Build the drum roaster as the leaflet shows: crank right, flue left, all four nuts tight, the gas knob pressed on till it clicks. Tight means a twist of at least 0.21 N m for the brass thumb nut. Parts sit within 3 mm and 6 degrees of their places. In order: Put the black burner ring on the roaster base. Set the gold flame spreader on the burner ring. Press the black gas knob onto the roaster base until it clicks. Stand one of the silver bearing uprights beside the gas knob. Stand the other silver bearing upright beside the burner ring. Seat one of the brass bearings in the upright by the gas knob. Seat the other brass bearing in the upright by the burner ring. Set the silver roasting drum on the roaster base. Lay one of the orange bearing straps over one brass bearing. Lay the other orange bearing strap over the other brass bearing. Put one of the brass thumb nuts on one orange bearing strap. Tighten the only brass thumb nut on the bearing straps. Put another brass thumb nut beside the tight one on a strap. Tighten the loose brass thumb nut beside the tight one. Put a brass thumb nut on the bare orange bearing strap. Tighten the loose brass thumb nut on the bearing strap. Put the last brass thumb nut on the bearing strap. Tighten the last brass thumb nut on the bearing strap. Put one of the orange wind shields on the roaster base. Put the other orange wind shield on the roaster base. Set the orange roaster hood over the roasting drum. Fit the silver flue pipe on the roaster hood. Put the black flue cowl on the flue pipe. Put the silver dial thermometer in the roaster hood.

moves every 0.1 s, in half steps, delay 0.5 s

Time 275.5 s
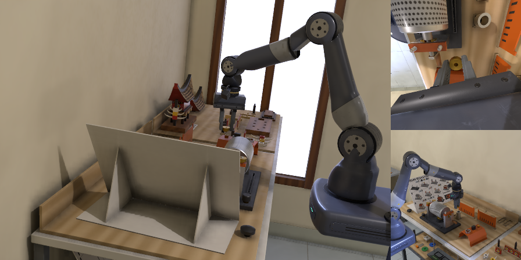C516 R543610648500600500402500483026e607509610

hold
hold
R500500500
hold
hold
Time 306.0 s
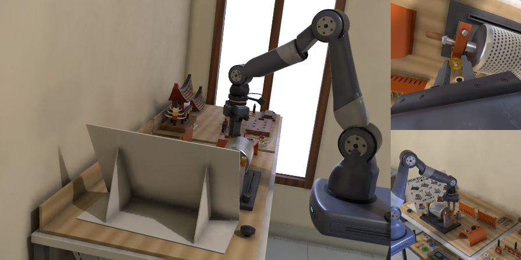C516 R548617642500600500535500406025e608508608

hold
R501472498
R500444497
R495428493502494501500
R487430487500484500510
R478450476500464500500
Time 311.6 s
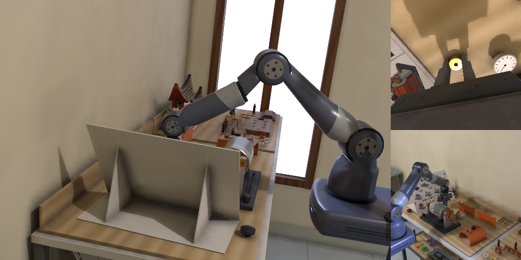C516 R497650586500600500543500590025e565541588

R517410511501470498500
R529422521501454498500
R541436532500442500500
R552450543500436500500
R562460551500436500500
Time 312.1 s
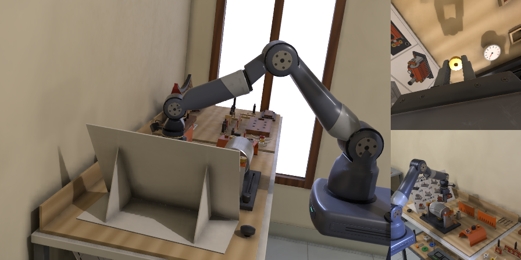C516 R497631586499600500541501591025e573530588

R569472558500436500500
R574478561501436498500
R577478564501434498500
R578478565501434498500
R578478562501436498500
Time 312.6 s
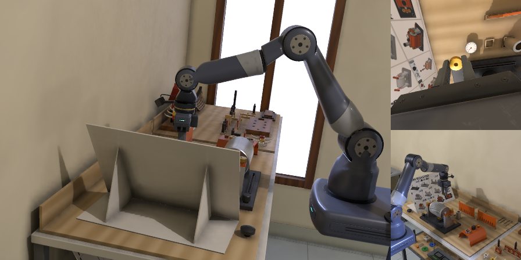C516 R507613595500600500492500600025e586518592

R578478562500434500500
R578478562500434500500
R578480562501434498500
R577480561501436498500
R572480560501436498500
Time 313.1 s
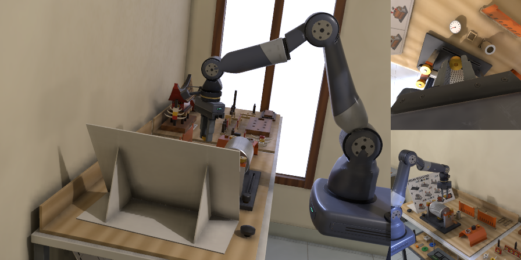C516 R527607612500600500436500577025e603509597

R569484558501434498500
R565494554501434498500
R551514542500440500500
R537534531500448500500
R520546517501468498500
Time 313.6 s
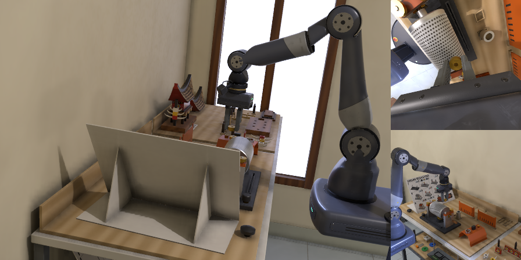C516 R548602628500600500403500525025e619503599

R509548508
R503530503
R502510501
hold
hold
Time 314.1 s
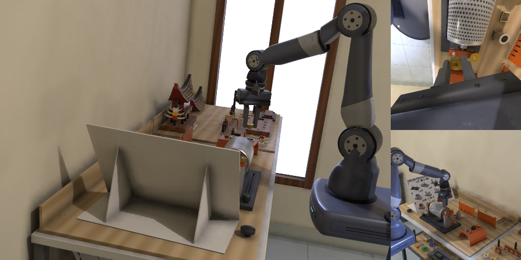C516 R562605640500600500404500472025e623503601

hold
hold
R498500499
hold
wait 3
R500500500
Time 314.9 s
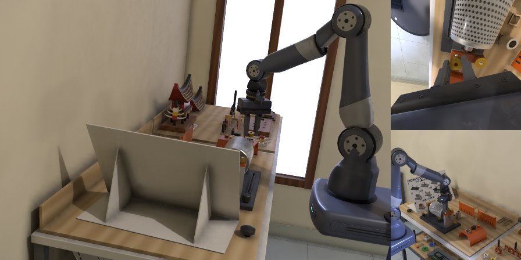C516 R562611640501600500405501470025e621503602

R498502499500500503500
R500504497
R501504498500500500500
R500504500
R500504500
hold
R503504500
R503510500
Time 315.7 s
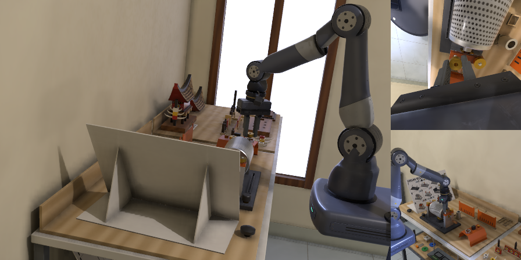C516 R562612640499600501405500470025e621503602

R500500500
hold
R500496500
hold
hold
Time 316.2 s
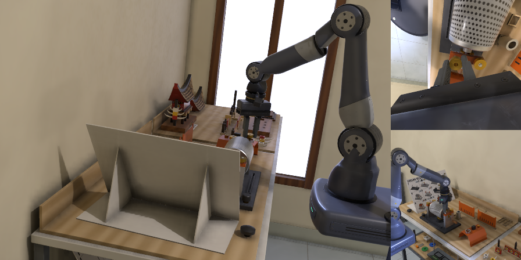C516 R562612640499600501405500470025e620503603

hold
hold
hold
hold
R502500501
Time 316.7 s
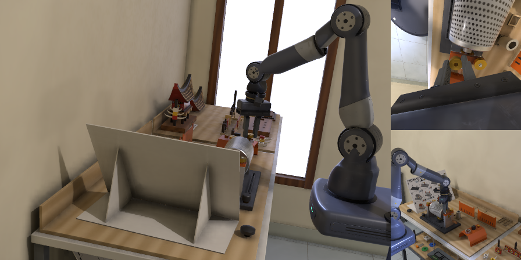C516 R562612640500600500405500470025e620503603

hold
R503502503
R502502504
R499502502
R496502499
R498502496
R503502497
R504500501
R505500504
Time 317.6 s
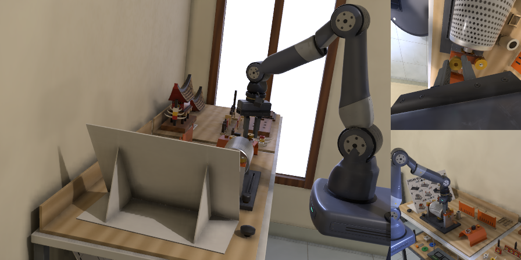C516 R562612640500600500405500470025e620504603

R500498503
R496498502
R497500497
R500500497
R501500498
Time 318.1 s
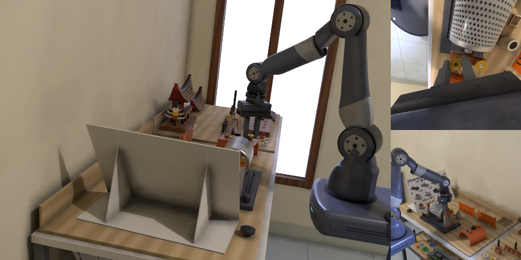C516 R562613640500600500405500470025e620503603

R503500500
R502504501
R502510501
R502512501
R502510501
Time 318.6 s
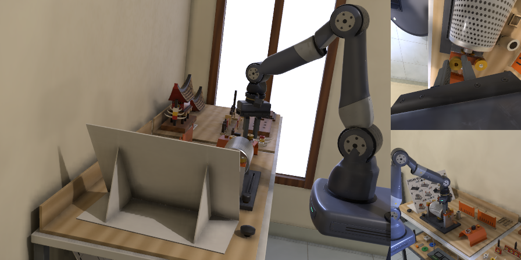C516 R562613640500600501405500470025e620504603

R500510500
hold
hold
R500500500
hold
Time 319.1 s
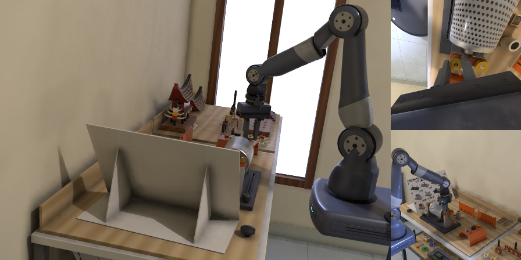C516 R562615640500600500405500470025e619504604

R500500500500500500490
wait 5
R500500500500508500505
R500502500502546501500
R500502500502588501500
R500504500499606502500
R500504500499610502500
R500504500500610500500
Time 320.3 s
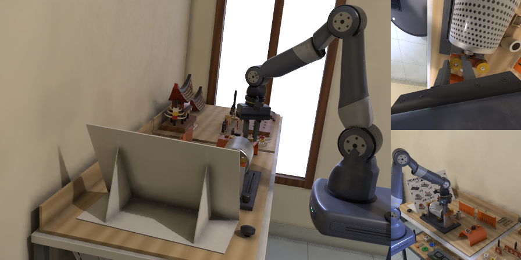C516 R562616640500600500404500472025e618504604

R500504500500610500500
R500504500499610502500
R500504500499610502500
R502504501499610502500
R502504501500610500500
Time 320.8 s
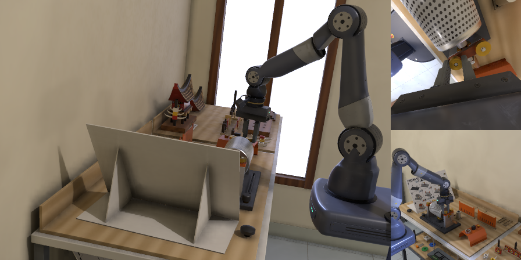C516 R562616640500600501421500561025e618504604

R502504501500612500500
R502504501499612502500
R502504501499612502500
R502504501500610500500
R502504501500610500500
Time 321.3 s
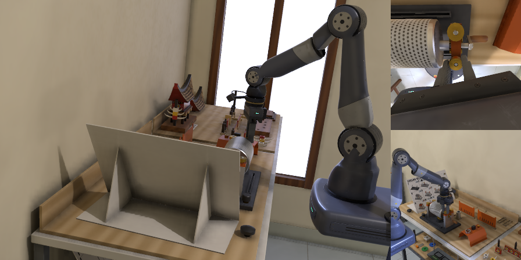C516 R563616640500600501512499599025e618504604

R502504501499612502500
R502504501499612502500
R502504501500612500500
R502504501500610500500
R502504501500610500500
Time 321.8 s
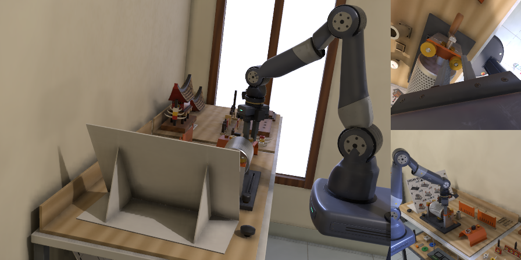C516 R563616640500600500591500541025e618504604

R502504501500612500500
R503504500502610501500
R503504500502610501500
R503504500499610502500
R502502501499612502500
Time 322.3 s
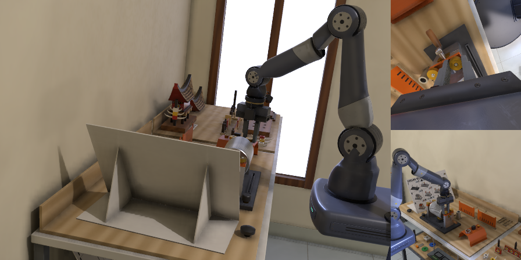C516 R563616639500600500580500441025e618504604

R502504501500604500514
R502502501500564500509
R500500500500518500500
R500498500500462500500
R500498500500418500500
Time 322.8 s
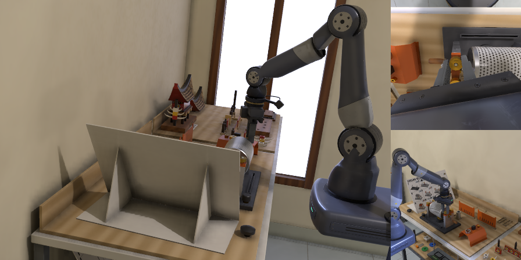C516 R562616640499600501490501401025e619504604

R502498501500400500500
R502498501500396500500
R500498500500396500500
R500498500501396498500
R500498500501396498500
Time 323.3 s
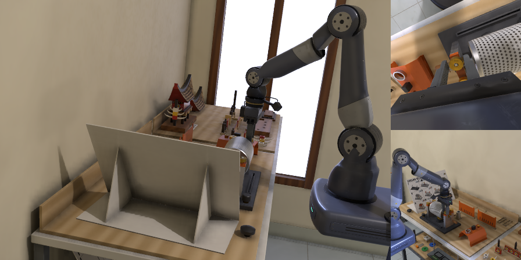C516 R562616640500600501493501400034e618504604

R500500500500396500500
R500500500500398500500
R500500500500398500500
R500498500500396500500
R502498501500396500500
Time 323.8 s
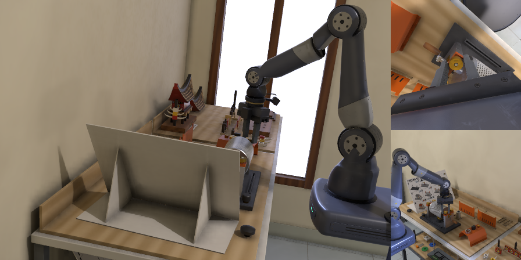C516 R563616640500600501579501439034e618504604

R500500500501396498500
R500500500501396498500
R500500500500398500500
R502498501500398500500
R503498500501398498500
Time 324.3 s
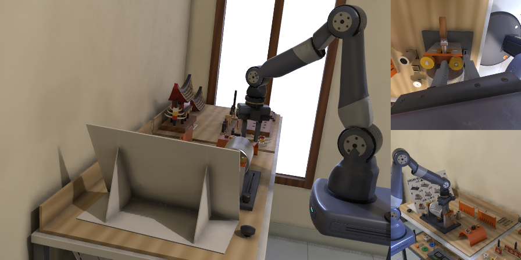C516 R563616640499600500595501532034e619504604

R501498498501396498500
R501500498500396500500
R500500500500398500500
R502500501501398498500
R502500501501396498500
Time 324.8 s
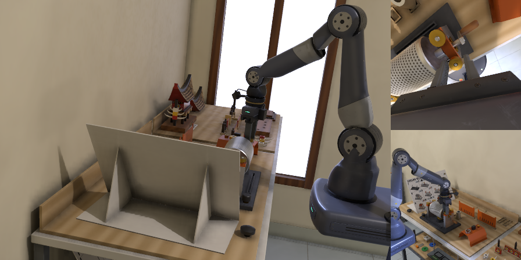C516 R563616640500600501526500597034e619504604

R502498501500396500500
R500498500500396500500
R500500500501396498500
R500500500501396498500
R502500501500396500500
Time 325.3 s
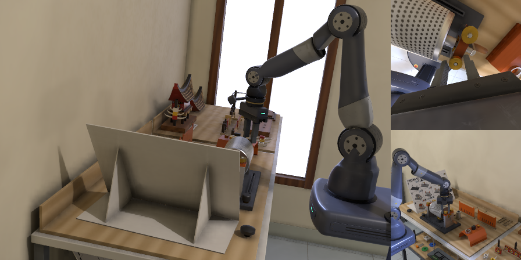C516 R563616640500600501434499575034e619504604

R502500501500406500487
R501500498500442500500
R501500498500480500500
hold
hold
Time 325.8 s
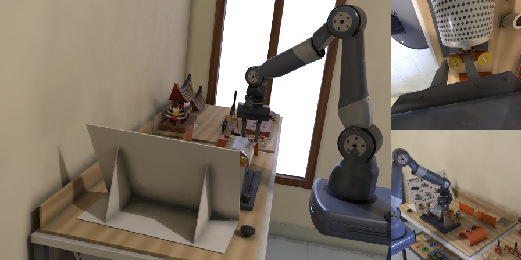C516 R562616640500600501401500486034e618504604

R501500498500516500494
R501500498500530500500
R501500498500534500500
R503500497500536500500
R503498497500536500500
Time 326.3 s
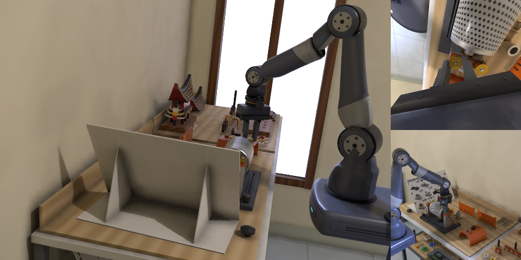C516 R562616640500600501408500461027e618504604

R503498497497540500500
R503498497497564500500
R501500498500592500500
R501500498500604500500
R501500498499604502500
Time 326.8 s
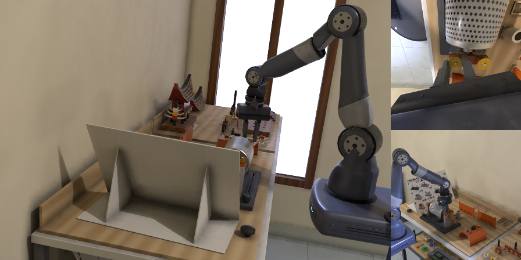C516 R562616640500600501400500490027e619504604

R500500497499606502500
R500500497499604502500
R500500497499602502500
R500500497499604502500
R498500499500604500500
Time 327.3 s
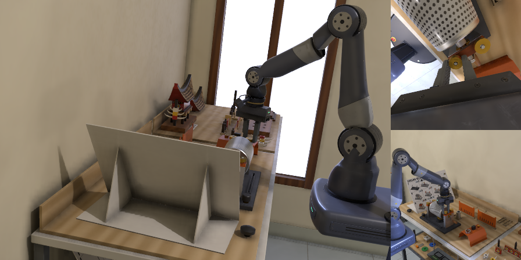C516 R563616640500600501424500565027e618504604

R498500499500604500500
R500500500500604503500
R500500500500604503500
R500500500499602502500
R500500500499604502500
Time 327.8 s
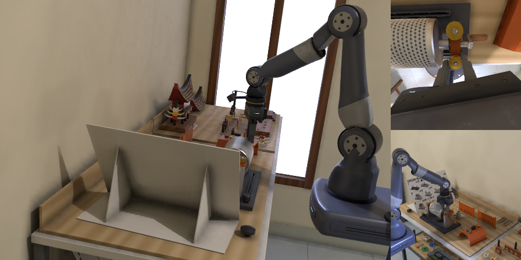C516 R563616640500600500512500599027e618504604

R502500501500604500500
R502500501500602500500
R502500501499602502500
R502500501499602502500
R503500503500604500500
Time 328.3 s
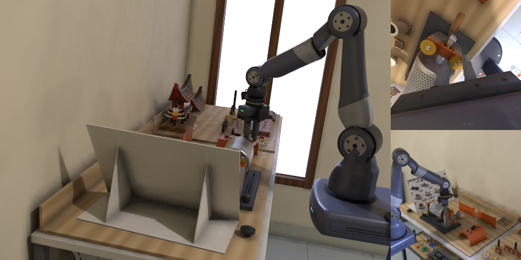C516 R563616639500600500590500544027e619504604

R503500503500604500500
R503500503500604500500
R503500503500604500500
R503500503500602500500
R504500501500604500500
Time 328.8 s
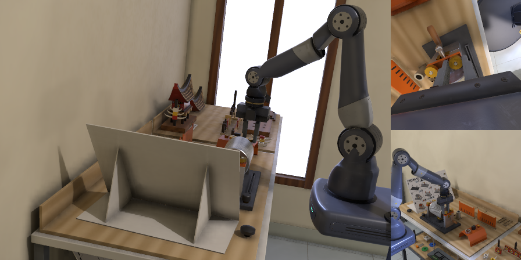C516 R562616639499600500587501451027e618504604

R504500501500604500500
R504500501500596500515
R503500500498560499508
R503498500498514499500
R500498500501460498500
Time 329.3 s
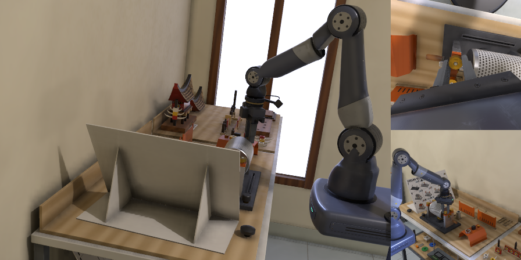C516 R562616639499600500507501400027e618504604

R500500500503418500500
R500500500500400500500
R501500498500396500500
R500500500500396500500
R502500501500396500500
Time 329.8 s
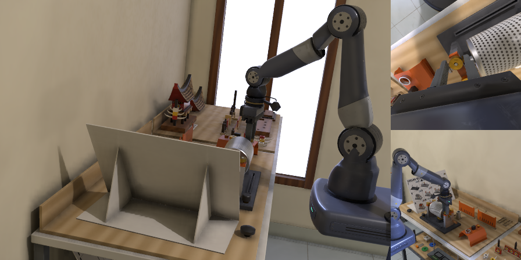C516 R562616640500600501475501403035e618504604

R502498501500396500500
R503498500501396498500
R501500498501398498500
R500500500500396500500
R500500500498396499500
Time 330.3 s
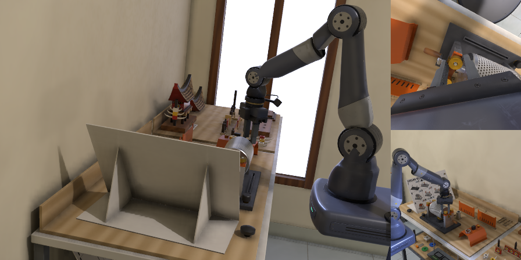C516 R562616639499600501565501424035e618504604

R502500501501396498500
R500500500500396500500
R500500500500398500500
R502500501500396500500
R502500501501398498500
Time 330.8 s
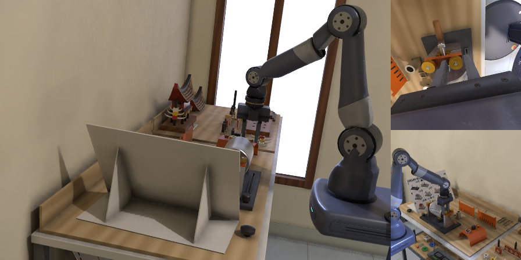C516 R563616639500600500599500513035e618504604

R502498501501396498500
R500498500500396500500
R502498501500396500500
R502500501501396498500
R501500498501396498500
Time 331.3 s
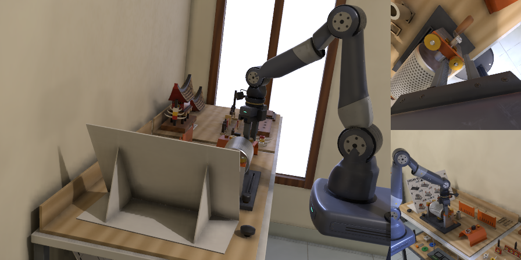C516 R563616640500600501545500589035e618504604

R501500498500396500500
R500498500500398500500
R500498500500398500500
R501500498501396498500
R503500500501398498500
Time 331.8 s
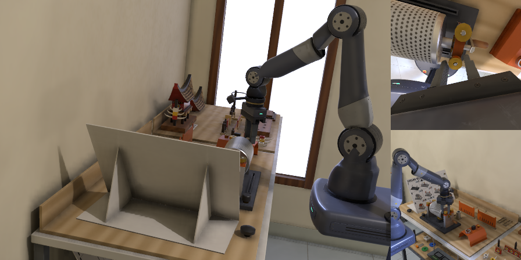C516 R563616640500600501450499586035e618504604

R500498500500396500500
R499498502500404500486
R502498501500442500500
R503500500500480500500
hold
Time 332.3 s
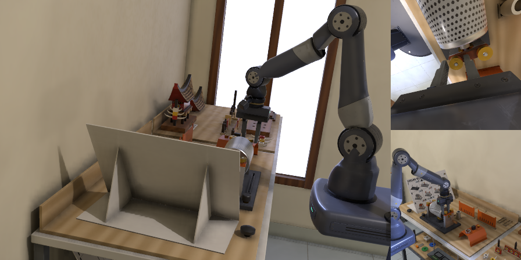C516 R562616640500600501400500507035e618504604

hold
hold
hold
R502500501500514500500
R502500501500530500500
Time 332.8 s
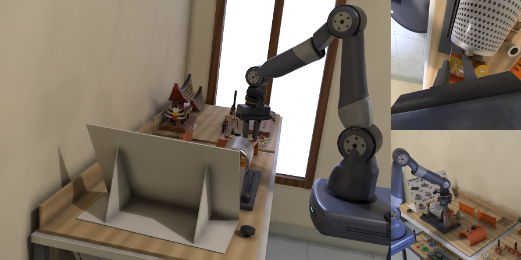C516 R562616640500600501408500462027e618504604

R502500501500536500500
R500500500500534500500
R500500500500534500500
R500500500500538500500
R500502500499562502500
R500502500499590502500
R502502501500602500500
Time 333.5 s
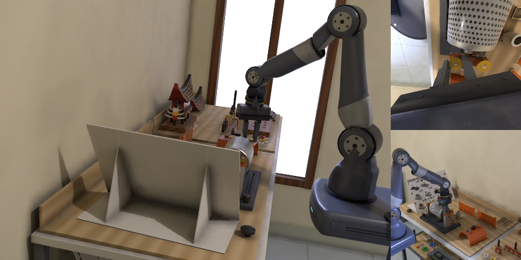C516 R562616640500600501401500485027e618504604

R502502501500602500500
R502502501500602500500
R502502501500604500500
R502502501500604500500
R502502501499604502500
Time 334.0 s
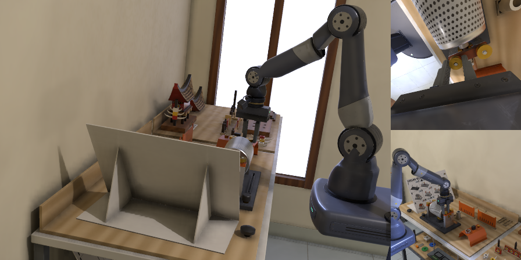C516 R562616640500600500413500550027e618504604

R502502501500604503500
R502502501500604500500
R502502501500604500500
R502502501500602500500
R502502501500604500500
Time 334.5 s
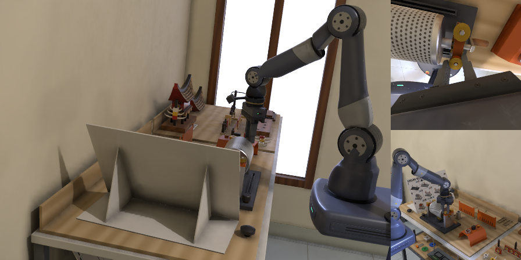C516 R563616640500600500493500600027e618504604

R502502501500604500500
R502502501500604500500
R500502500499604502500
R500502500499604502500
R502502501500602500500
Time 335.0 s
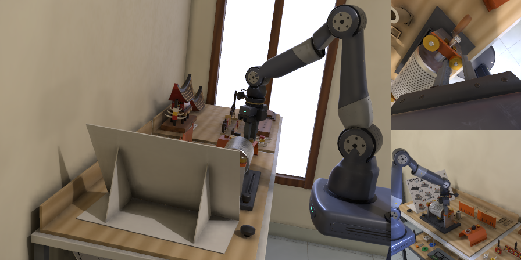C516 R563616640500600500579500562027e618504604

R502502501500602500500
R502502501500604500500
R502502501500604500500
R502502501502604501500
R502502501502604501500
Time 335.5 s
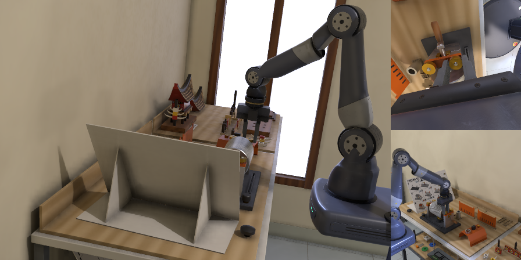C516 R563616639500600500595500469027e618504604

R502502501500604500500
R502502501500602500500
R502502501500596500515
R502502501500560500507
R502502501500514500500
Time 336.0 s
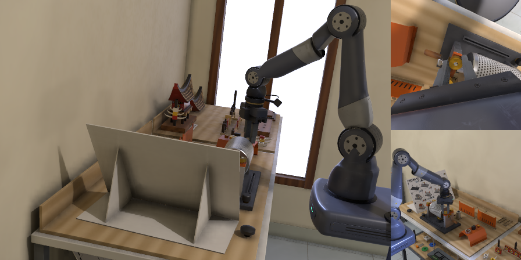C516 R562616639500600501526501404027e618504604

R500500500500460500500
R500498500500418500500
R500498500500400500500
R502500501500396500500
R503500500500396500500
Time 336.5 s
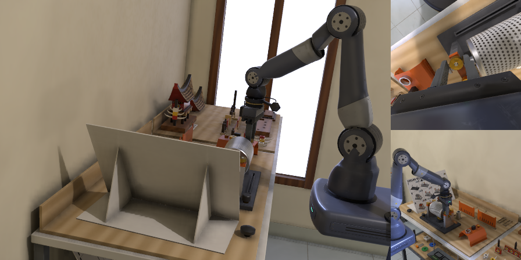C516 R562617640500600500463501407034e618504604

R501500498500396500500
R500498500500398500500
R500498500500398500500
R500498500500396500500
R501500498500396500500
